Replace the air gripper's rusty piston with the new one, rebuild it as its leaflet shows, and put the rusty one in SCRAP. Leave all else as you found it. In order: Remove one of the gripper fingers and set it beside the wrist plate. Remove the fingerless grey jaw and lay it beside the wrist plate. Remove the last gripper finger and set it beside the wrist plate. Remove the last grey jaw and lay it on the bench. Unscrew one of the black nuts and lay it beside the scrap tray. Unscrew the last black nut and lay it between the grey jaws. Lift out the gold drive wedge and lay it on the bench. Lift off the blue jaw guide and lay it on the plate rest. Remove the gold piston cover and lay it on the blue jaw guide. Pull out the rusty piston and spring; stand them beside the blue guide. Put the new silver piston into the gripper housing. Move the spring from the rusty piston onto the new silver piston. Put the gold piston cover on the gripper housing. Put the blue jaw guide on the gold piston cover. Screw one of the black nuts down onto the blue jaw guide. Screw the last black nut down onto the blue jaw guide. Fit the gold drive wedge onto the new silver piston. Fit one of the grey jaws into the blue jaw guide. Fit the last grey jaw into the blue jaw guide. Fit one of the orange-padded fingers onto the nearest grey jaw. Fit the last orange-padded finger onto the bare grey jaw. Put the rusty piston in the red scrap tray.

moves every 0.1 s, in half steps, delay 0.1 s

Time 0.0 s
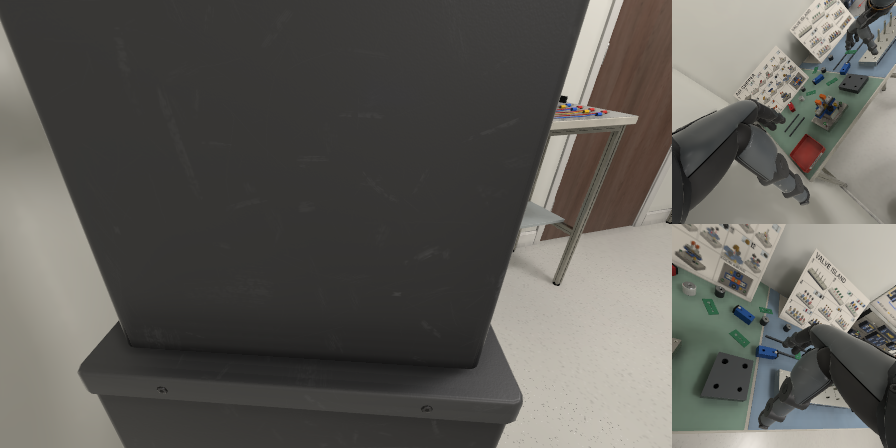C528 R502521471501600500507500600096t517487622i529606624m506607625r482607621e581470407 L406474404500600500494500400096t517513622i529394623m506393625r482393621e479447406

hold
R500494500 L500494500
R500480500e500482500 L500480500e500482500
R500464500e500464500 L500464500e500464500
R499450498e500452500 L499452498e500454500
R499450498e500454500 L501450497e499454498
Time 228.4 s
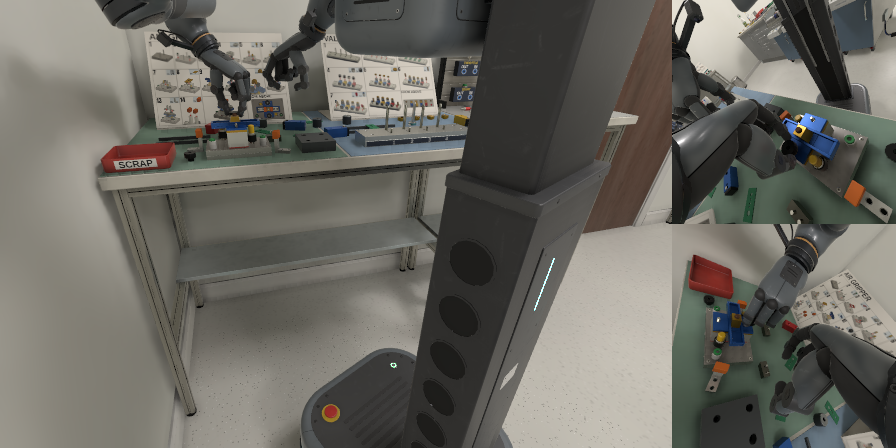C528 R471528481499600500408499540021t517521608i526572609m506544575r487540567e566435498 L438537469500600500405500530010t517470623i525432625m506456574r487460566e431483394

L498500496498456501500t500486496
L497498497498414501500i499511497m500500497r500500497
L497498497501396502500t502489497i499508498m500500497r500500497e468516396
L498498496501394502500t504492498i500507498m500500497
L498500496500392500500t504491498i499509498m500500497r500500497
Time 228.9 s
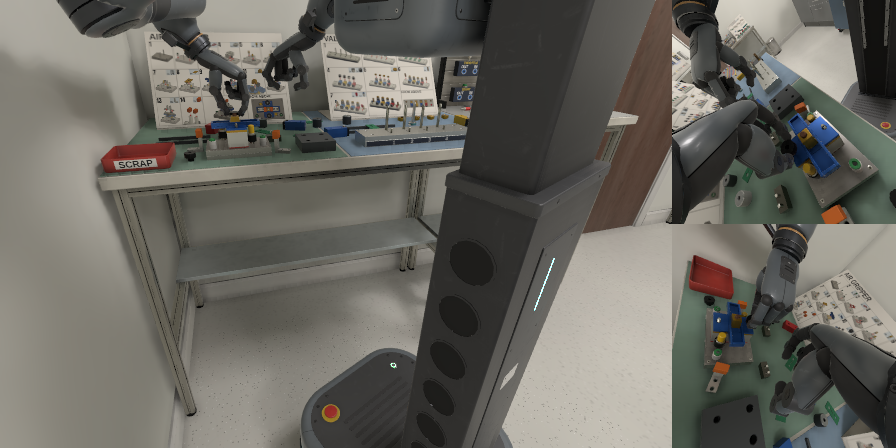C528 R471528481499600500408499540021t517521608i526572609m506544575r487540567e566435498 L437537469499600500405499470007t514468623i525433624m506456570r487459561e426486380

L499500498500394500500t504489497i499511497m500500497
L498500496500396500500t503488497i499512497m500500497r500499497
L501500497502404499500t502491498i499509498r500499499
L502500499502440499500t501497499i500503499m500500501r500500501
L500500500502486499500t500501500i500499500m500500502
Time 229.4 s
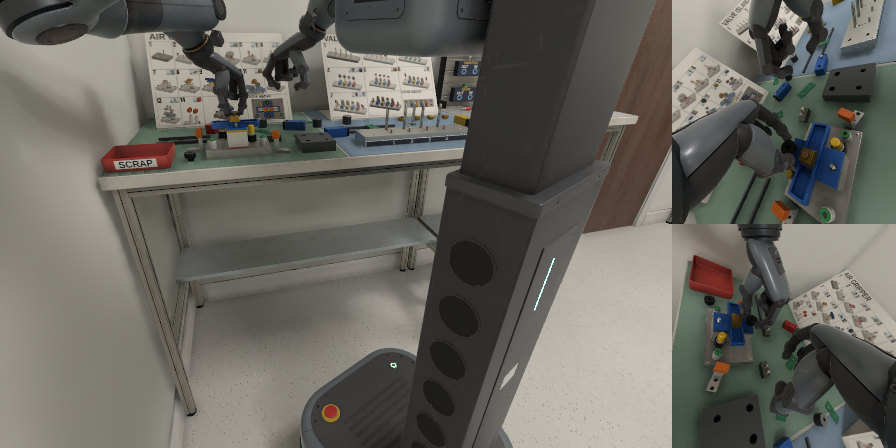C528 R471528481499600500408499540021t517521608i526572609m506544575r487540567e566435498 L438537468500600500468500405007t515468623i525433624m506456566r487459558e423488356

L499502503500538500500i500498500
L499500503498578501500t501502500i500498500
L500500504500600500500
L502498504501608497500
L503498503501608497500
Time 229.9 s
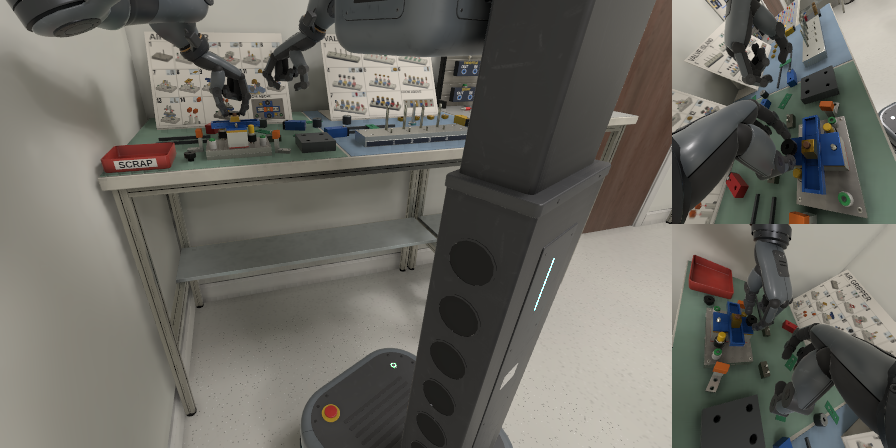C528 R471528481499600500408499540021t517521608i526572609m506544575r487540567e566435498 L437537468499600500423499437011t515471623i526430624m506456568r487459559e423486365

L505498502501608497500t501499501i500498501m500500507r500501507
L505498502500610500500t502499500i500501500
L505498502500604500500t502494499i500506499m500500504r500500504
L504496500497568499500t501499500i500502500m500500502r500499502
L502498499497524499500t500502500i500499500
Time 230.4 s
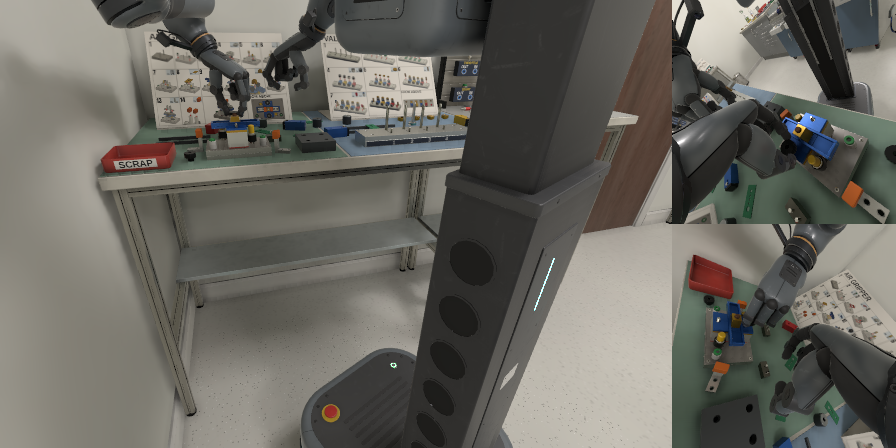C528 R471528481499600500408499540021t517521608i526572609m506544575r487540567e566435498 L438537469500600500404500528009t517470623i525432624m506456574r487460565e430482393

L499498498498468501500t500496499i500503499
L498500496498422501500t500489497i499510497m500500497r500500497e471512430
L498500494500398500500t501486496i499513497
L498498496500392500500
L498498496500392500500m500500497r500500497
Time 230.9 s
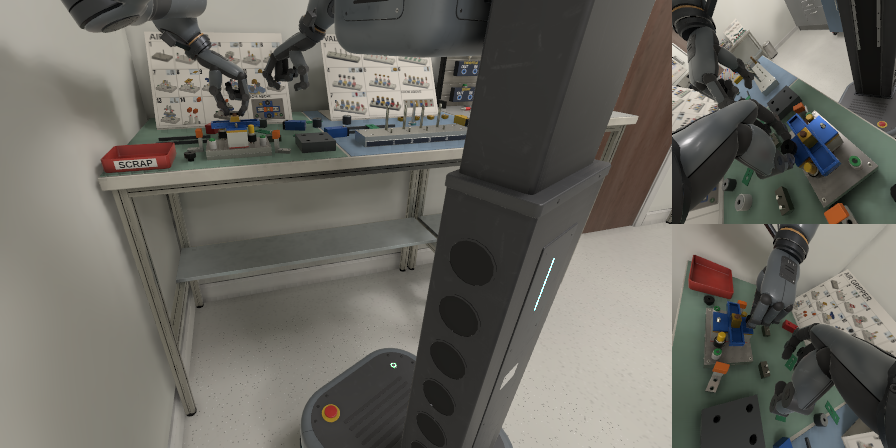C528 R471528481499600500408499540021t517521608i526572609m506544575r487540567e566435498 L437537469499600499407499465007t515468623i525433624m506456572r487459563e424485376

L499500498500392500500t504489497i499512497m500500497
L498500496500394500500m500500497r500500497
L501500497502400499500m500500497r500500497e507520428
L502500499503434501500
L502498499503472501500t503488497m500500497r500499497
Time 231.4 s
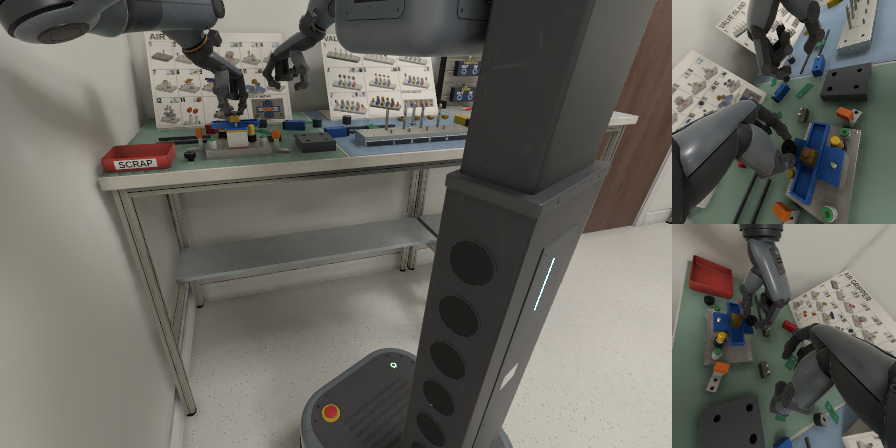C528 R471528481499600500408499540021t517521608i526572609m506544575r487540567e566435498 L437537468500600500467500406007t516468623i525433624m506456567r487459559e424489357

hold
Lm500500497
Lt503489497i499510497r500499499
L500500500t501495499i499504499m500499500
Lt500500499i500499500m500500502r500500501
L500500500500532500500t500501500i500499500r500501501e499498518
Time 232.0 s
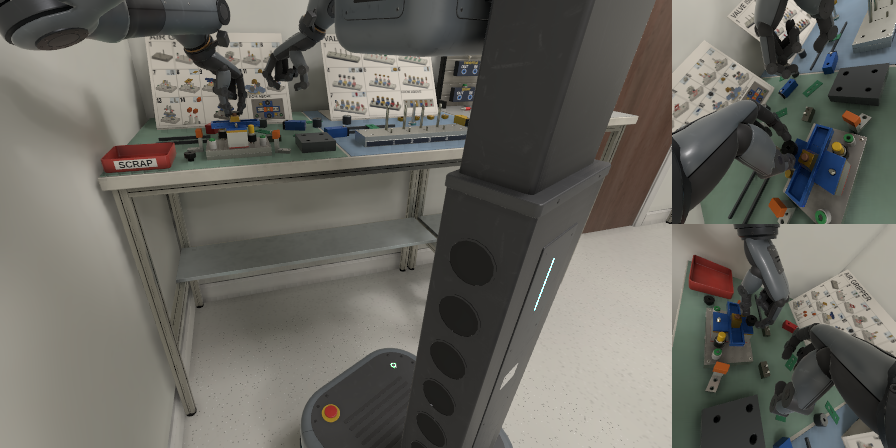C528 R471528481499600500408499540021t517521608i526572609m506544575r487540567e566435498 L437537468500600500469500405008t516469623i525433624m506455564r486458557e424489356

L499500503500574500500t500502500i500498500
L500500504499598498500t500502500i500498500
L502500504499604498500
L503498503499606498500
L503498503500608500500t501501500m500500507r500501506
